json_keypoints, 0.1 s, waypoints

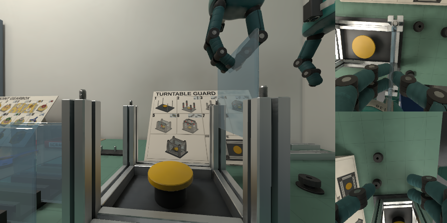R 420 -273 240, 0 -1 -100, -100 0 0, 43, tips 0 -30 145, 12 30 146, -12 30 147. L 402 -86 262, 0 6 -100, 0 -100 -6, 0, tips 0 9 145, 12 -7 146, -12 -7 146. Base. Head 6 0. Camera 190 9 172, 100 10 0, 10 -100 0
{"right": {"points": [420.7, -272.3, 360.4, 451.8, -273.2, 240.2, 388.5, -273.3, 240.5], "thumb": [0.0, -30.4, 145.0], "index": [11.5, 29.6, 146.2], "middle": [-11.5, 30.3, 146.9]}, "left": {"points": [401.0, -92.6, 381.7, 401.5, -96.0, 261.3, 401.5, -76.0, 262.4], "thumb": [0.0, 8.6, 144.8], "index": [11.5, -7.0, 146.4], "middle": [-11.5, -7.1, 146.1]}, "base": [0.0, 0.0, 0.000], "head": [0.097, 0.002]}

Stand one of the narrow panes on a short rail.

{"right": {"points": [420.8, -271.8, 360.5, 452.2, -272.1, 240.4, 388.4, -273.1, 240.6], "thumb": [0.0, -30.5, 145.0], "index": [11.5, 29.7, 146.1], "middle": [-11.5, 30.4, 146.8]}, "left": {"points": [400.0, -91.8, 371.8, 400.7, -96.1, 251.4, 400.7, -76.1, 252.4], "thumb": [0.0, -15.8, 130.6], "index": [11.5, 13.9, 135.4], "middle": [-11.5, 11.1, 136.4]}, "base": [0.0, 0.0, -0.001], "head": [0.085, 0.005]}
